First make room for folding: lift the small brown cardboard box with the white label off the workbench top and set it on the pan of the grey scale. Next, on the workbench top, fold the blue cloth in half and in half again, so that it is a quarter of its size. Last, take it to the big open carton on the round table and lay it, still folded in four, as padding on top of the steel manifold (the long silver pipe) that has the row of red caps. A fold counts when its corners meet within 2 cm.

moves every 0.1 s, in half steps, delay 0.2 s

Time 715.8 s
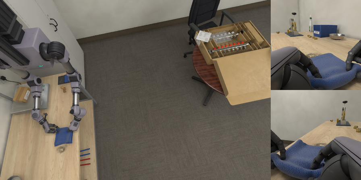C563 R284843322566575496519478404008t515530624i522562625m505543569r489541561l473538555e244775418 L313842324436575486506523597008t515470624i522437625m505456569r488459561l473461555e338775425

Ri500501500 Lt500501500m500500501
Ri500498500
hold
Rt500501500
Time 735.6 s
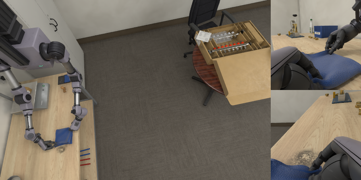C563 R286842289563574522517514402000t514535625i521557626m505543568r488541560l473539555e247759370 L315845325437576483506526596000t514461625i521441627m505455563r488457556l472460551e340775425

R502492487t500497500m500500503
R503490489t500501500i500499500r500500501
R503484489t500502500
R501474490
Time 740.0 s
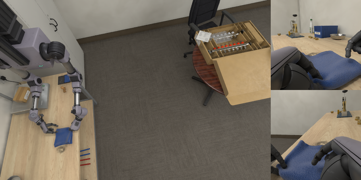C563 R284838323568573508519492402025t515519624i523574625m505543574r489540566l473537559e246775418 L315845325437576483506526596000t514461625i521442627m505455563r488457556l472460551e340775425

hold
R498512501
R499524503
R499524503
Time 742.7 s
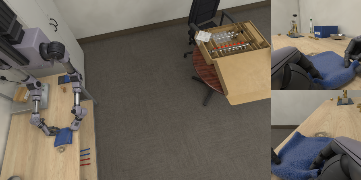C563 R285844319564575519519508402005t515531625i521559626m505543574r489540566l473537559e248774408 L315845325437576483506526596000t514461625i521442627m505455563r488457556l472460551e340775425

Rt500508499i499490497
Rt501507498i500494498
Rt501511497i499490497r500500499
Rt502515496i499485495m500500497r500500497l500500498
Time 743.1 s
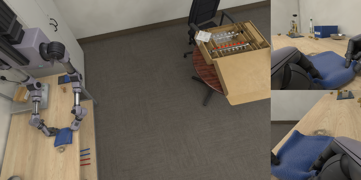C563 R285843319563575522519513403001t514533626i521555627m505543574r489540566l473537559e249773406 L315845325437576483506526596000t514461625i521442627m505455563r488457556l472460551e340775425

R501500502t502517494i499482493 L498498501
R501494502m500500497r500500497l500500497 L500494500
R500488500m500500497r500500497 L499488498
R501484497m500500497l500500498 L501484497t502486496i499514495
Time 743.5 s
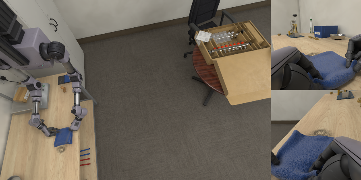C563 R285843319562575522519513403000t514534626i521553626m505543572r489540564l473538558e249773406 L315844325437576483506526596000t514461625i521442627m505455563r488457556l472460551e340775426

Rt502518495m500500497r500500497l500500498 L501488497t502490497i499511496m500500501r500501501
Rm500500497r500500497l500500498 Lm500500502r500501502l500501501
R500500500m500500497l500501498 Lt502489497m500501503r500501503l500501502
Rm500500497r500501497l500501498
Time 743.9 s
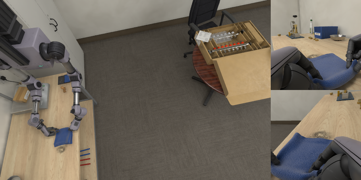C563 R285841319562575522519513403000t514533625i521552626m505544568r489540561l473538555e249773407 L315842324437576484506526596000t513462626i521442627m505455563r488457556l472460551e340775426

Rm500500497l500501498 Lr500501502
R502486495m500501498l500501498 L499486494503500501500m500500501
R501462486493500499500m500501498r500501499 L500460484507500501500
R501440474487500498500m500501499r500502499l500501499 L500438472510500501500
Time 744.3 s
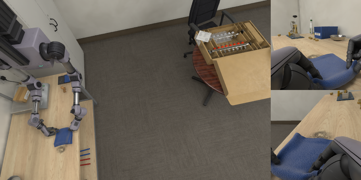C563 R285841319562575523519513403000t513534625i521552626m505544564r488541557l473538553e249773407 L315842324437576484506526596000t513461626i521442627m505456566r488458559l472461553e340775426

R502434471486498496500l500501499 L502430467510500501500t502489497
R502434467487498498500 L502432462511500503500t502488496i499513495
R503436461489500497500 L503432457513500502500t503486496i499514495m500500499r500499499l500500499
R504440459492500498500 L503438452512500500500t503485496i499515495m500499498r500499498
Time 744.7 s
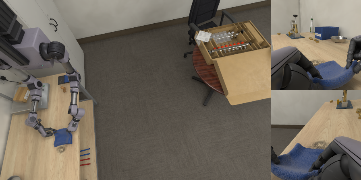C563 R285831315563575518519507402000t513534625i521552626m505545563r488543556l472540551e250773408 L315831320436576488506520598000t513461626i521442627m505456566r488459559l472461553e337775425

R502442455492500498500 L503442448512502500500t503484495i499516494l500499498
R503444452492500498500 L504444445511502503500t503486496i499515495m500499498r500499498
R503446448 L504446442510500501500t503484495i499517494m500500498
R505448447497500499500 L504448442510500501500t503485495i499515494
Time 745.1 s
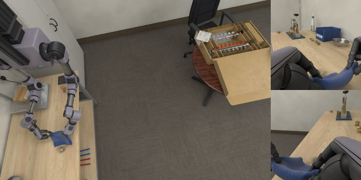C563 R286818306564576513520500402000t513534625i521552626m505545563r488543556l472540551e252772404 L315819311436576495506512599000t513461626i521442627m505455565r488458558l472460552e335774416

R504450445 L503450441510500501500t503489497i499512496
R505452444502500499500 L505450440509500500500m500500502r500501501l500501501
R504452442504500500500 L505450440507500501500i499511497m500501503r500501502l500501502
R503454443504500500500 L503452441507500501500r500501502
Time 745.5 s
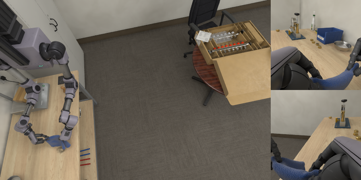C563 R287808295565576511519497402000t513534625i521552626m505545563r488543556l472540551e252770395 L316808299435576500506505600000t513461626i521442627m505455563r488457556l472460551e336772403

R504454442505500502500 L505454440507500501500
R503462452 L504462450i499512496m500500501
R500480472503500501500 L503478473502500499500l500500501
Lr500500501
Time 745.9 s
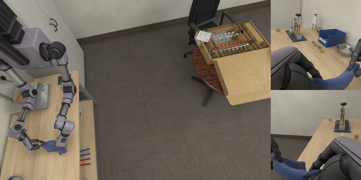C563 R288798284565575513520501402000t513534625i521552626m505545563r488543556l472540551e252765382 L317798287434575505506499600000t513462626i521442627m505456566r488458558l472461553e338766389

R499502503
hold
hold
hold
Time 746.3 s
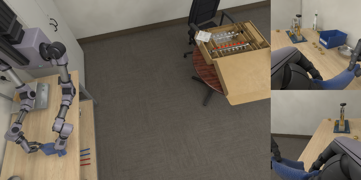C563 R287795280564575515520502402000t513534625i521552626m505545563r488543556l472540551e252763378 L317795284435575505506498600000t513462626i521443627m505456566r488458559l472461554e338764385

hold
hold
hold
hold
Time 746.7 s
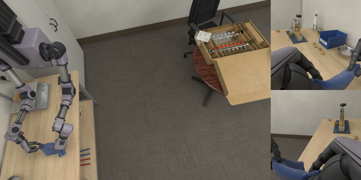C563 R288795280564575514519502402000t513534625i521552626m505545563r488543556l472540551e252763378 L317795284435575505506498600000t513462626i521443627m505456566r488458559l472461554e338765385

hold
hold
hold
hold
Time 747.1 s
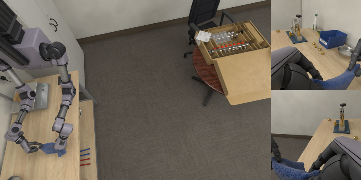C563 R288795280564575514519502402000t513534625i521552626m505545563r488543556l472540551e252763378 L317795284435575505506498600000t513462626i521443627m505456566r488458559l472461554e338765385

hold
hold
hold
hold
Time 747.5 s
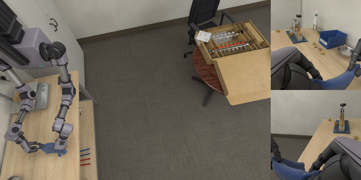C563 R288795280564575514519502402000t513534625i521552626m505545563r488543556l472540551e252763378 L317795284435575505506498600000t513462626i521443627m505456566r488458559l472461554e338765385

hold
hold
hold
hold
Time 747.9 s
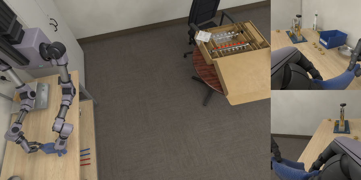C563 R288795280564575514519502402000t513534625i521552626m505545563r488543556l472540551e252763378 L317795284435575505506498600000t513462626i521443627m505456566r488458559l472461554e338765385

hold
hold
hold
hold
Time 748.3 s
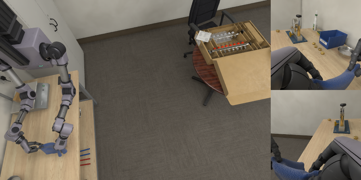C563 R288795280564575514519502402000t513534625i521552626m505545563r488543556l472540551e252763378 L317795284435575505506498600000t513462626i521443627m505456566r488458559l472461554e338765385

hold
hold
hold
hold
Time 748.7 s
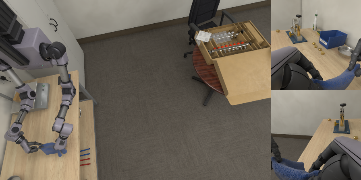C563 R288795280564575514519502402000t513534625i521552626m505545563r488543556l472540551e252763378 L317795284435575505506498600000t513462626i521443627m505456566r488458559l472461554e338765385

hold
hold
hold
hold
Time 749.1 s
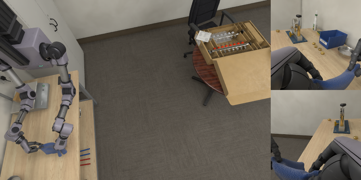C563 R288795280564575514519502402000t513534625i521552626m505545563r488543556l472540551e252763378 L317795284435575505506498600000t513462626i521443627m505456566r488458559l472461554e338765385

hold
hold
hold
hold
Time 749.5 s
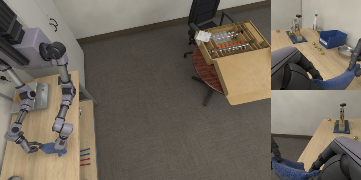C563 R288795280564575514519502402000t513534625i521552626m505545563r488543556l472540551e252763378 L317795284435575505506498600000t513462626i521443627m505456566r488458559l472461554e338765385

hold
R501512474486500499500 L503510473488500500500
R505522447474500499500 L504522445476500498500
R505528431467500498500 L506528430467500498500t503487496
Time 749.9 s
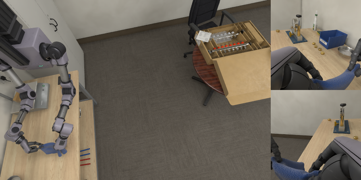C563 R288795280564575514519501402000t513534625i521552626m505545563r488543556l472540551e252763378 L317795284435575505506499600000t513462626i521443627m505456566r488458559l472461554e338765385

R506528437466500496500 L505528435467500498500t503486496i499513496r500500499l500500499
R502540460467500498500 L506540458469500499500t503485496i499514495m500500499
R501546486471502498500 L504548482469500499500t503484495i499516494m500499498r500500498l500500498
R498546524481502499500 L501546522478498498500t503483495i499517494m500500497r500499498l500499498
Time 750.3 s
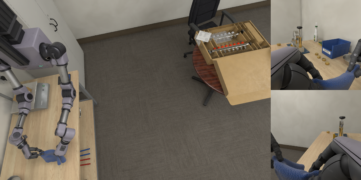C563 R289801267566575497520479404000t513535625i521552626m505545563r488543556l472540551e250760372 L318801270435576489507520598000t513461626i521442627m505456566r488458559l472461554e341761379

R495540556490502499500 L498540554t503482494i498519493m500499498r500499498
R495530572 L495532572t503484495i499517494m500500498
R495524572497500499500 L495526572498500501500t503485495i499516494r500500499
R496522571 L495522572t503484495i499517494
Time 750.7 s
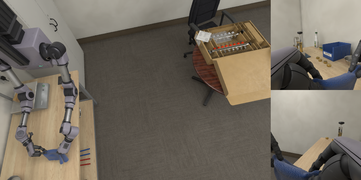C563 R288810273566574488519468407000t513535625i521552626m505545563r488543556l472540551e248763377 L318810275436574480507531595000t513460626i521442627m505455564r488457557l472460551e342764384

R496526574 L493524573t503483494i499518493
R496532571 L495532572t503482494i498519493
R494536567 L494536567
R496542562502500499500 L496542562l500500499
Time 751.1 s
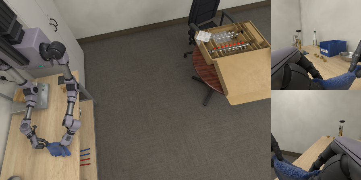C563 R287815287566574487519467407000t513535625i521552626m505545563r488543556l472540551e248770392 L317815290436574479507532595000t513460626i521442627m505455563r488457556l472460551e340771399

R495548560 L495546560503500501500
R497552557504498500500 L496552558t503484495i499517494
R495554553504498500500 L495552553504500500500t502488497i499513496
R496554550505500502500 L497556552507502501500t502489497i499512496m500500502r500500501l500501502
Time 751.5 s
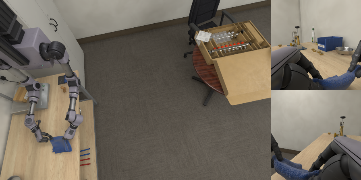C563 R286824300566574488519468407000t513535625i521552626m505545563r488543556l472540551e248773404 L316824303436574480506531595000t513460626i521442627m505455563r488457556l472460551e340774411

R496554550507500501500 L496556550507502501500m500500503r500501502
R497552552510500501500 L497554552510500501500i499513496l500501502
R495550553512500500500 L495548553512500500500m500500502r500501502l500500502
R497536548509500500500 L497534548509500500500
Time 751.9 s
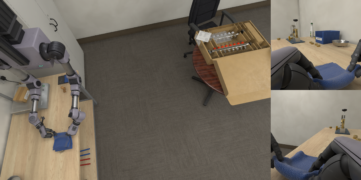C563 R286835311566575492519473406000t513535625i521552626m505545563r488543556l472540551e246774411 L315835314436575484507527596000t513461626i521442627m505455565r488458557l472461552e340775418

R497520536 L498520538l500500501
R497510527 L499510526
R497506520 L500508521
R500504512 L499504510
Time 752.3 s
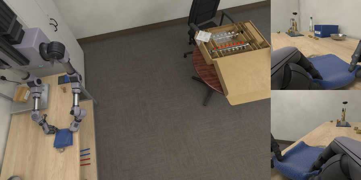C563 R285841320566575495519477404000t513535625i521552626m505545563r488543556l472540551e245775416 L315841323436576487507522597000t513461626i521442627m505455566r488458559l472461554e340775424

hold
hold
hold
R500470488503500501500 L503468489503500501500
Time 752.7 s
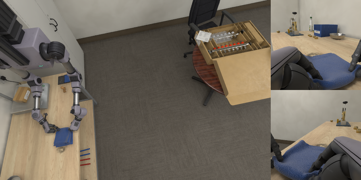C563 R285842322566575495519477404000t513535625i521552626m505545563r488543556l472540551e245775418 L315842325436576487507522597000t513461626i521442627m505455566r488458559l473461554e340775426

R502438476504500503500 L503438477504500503500
R503420464505500502500 L504422466504500500500t503487496i499513496
R502424460 L503424461504500500500t503486496i499514495
R501430453504500500500 L501428453t503484496i499515495m500500499r500499499l500500499
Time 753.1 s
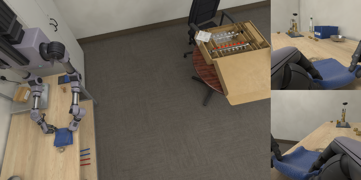C563 R285834319565576497519479404000t513535625i521552626m505545563r488543556l472540551e247774419 L315834322435575488506521598000t513461626i521442627m505455566r488458559l473461554e339775426

R505434447 L505434447503500501500t503483495i499516494m500500498r500499498l500499498
R506434441503500501500 L506436441504500503500t503482494i498517494m500500497
R503440441503500501500 L503440441504500503500t503481494i498519493l500499498
R502442439503500501500 L502442439503500501500t503485496i499515495r500500499
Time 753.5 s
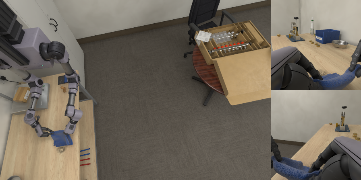C563 R286820309565576499519482403000t512535625i521552626m505545563r488543556l472540551e250774414 L316820312435576490506518598000t513461626i521443627m505455565r488458557l472460552e336775421

R503444436503500501500 L501442437502500499500t503486496i499514495
R504444438 L504444438502500499500t503487496i499513496m500500501
R503444436 L503442436m500500502r500500501l500501501
R501444437 L503444436i499513496r500501502l500501502
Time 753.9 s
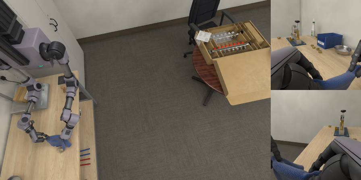C563 R286808297565576501519484403000t512535625i521552626m505545563r488543556l472540551e252772402 L316808300435575492506516599000t513461626i521443627m505456563r488458556l472460551e336773409

R500444436 L501446437m500500502
R502444435 L502444435r500501502
R502446435 L502446435l500500501
R501446437500500500500 L501446437m500500501
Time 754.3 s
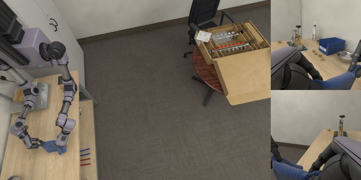C563 R287797284565576501519484403000t512535625i521552626m505545563r488543556l472540551e252768389 L317797287435575492506516599000t513462626i521443627m505456566r488458558l472461553e337769396

R502448442 L502448442
R502466462 L502466462
hold
hold
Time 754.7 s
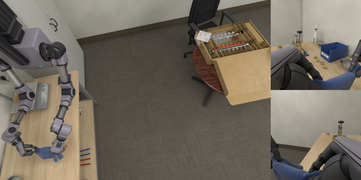C563 R287786271565576501519485403000t512535625i521552626m505545563r488543556l472540551e251762376 L317786274435575492506516599000t513462626i521443627m505456567r488459559l472461554e338763383

R499502503
L499498498
B501501501
B503504503
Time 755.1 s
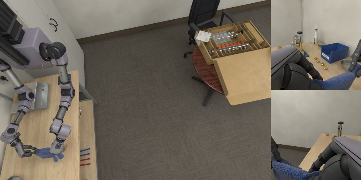C563 R287785271565576501519485403000t512535625i521552626m505545563r488543556l472540551e251761374 L317785274435576492506516599000t513462626i521443627m505456567r488459559l472461554e338762381

B505507506
B507511508
B509514511
B511517513
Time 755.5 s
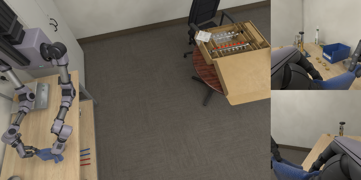C563 R291785269565576501520484403000t512535625i521552626m505545563r488543556l472540551e253761373 L321785273435575491505516599000t513462626i521443627m505456567r488459559l472461554e340762381

B513520516
B514523518
B516525521
B518528523
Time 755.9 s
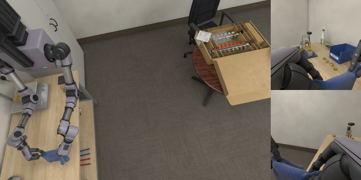C563 R305785265565576504524484404000t512535625i521552626m505545563r488543556l472540551e262761368 L335785270435575489501516599000t512462626i521443627m505456567r488459559l472461554e349762379

B520532525
Lt503487497 B522535527
B524538530
B525540532
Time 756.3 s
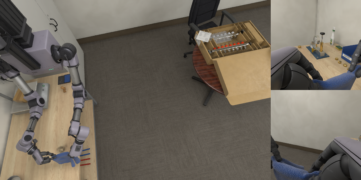C563 R328785260564576508530484406000t513535625i521551626m505545563r488543556l472540551e278761360 L358785267436575484494516599000t512462626i521443627m505456567r488459559l472461554e364762376

B526542534
B528546536
Lt504487497 B529548538
B530550539
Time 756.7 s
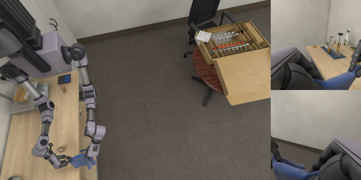C563 R362785256563576514539485409000t513535625i521551626m505545563r488543556l472540551e302761351 L391785265438575479485516598000t512461626i521443627m505456567r488459559l472461554e386762375

B532553542
B533555543
B534556544
B535559546
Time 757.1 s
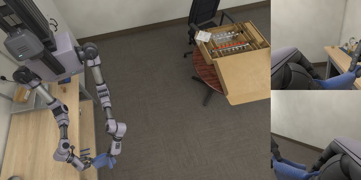C563 R404785254561576521549484414000t512535625i521551626m505545563r488543556l472540551e332761342 L431785267441576472474516595000t512460626i521442628m505456567r488459559l472461554e413762375

B536560547
B537562549
B538563550
Lt504488497 B538564551
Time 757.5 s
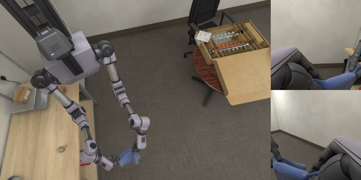C563 R452785259558576529560485422000t512534625i521551626m505545563r488543556l472540551e369761336 L477785275445575464462516591000t511460626i521442628m505456567r488459559l472461554e445762380

B540566552
B541568553
B540568553
B540568553
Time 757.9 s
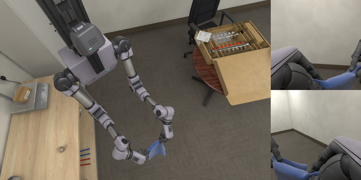C563 R504785271553576538571484431000t513534625i521550626m505545563r488543556l472540551e410761336 L527785291451576456449516585000t511460626i521442628m505456567r488459559l472461554e478762390

B541570555
B541570555
B541569554
B542571555
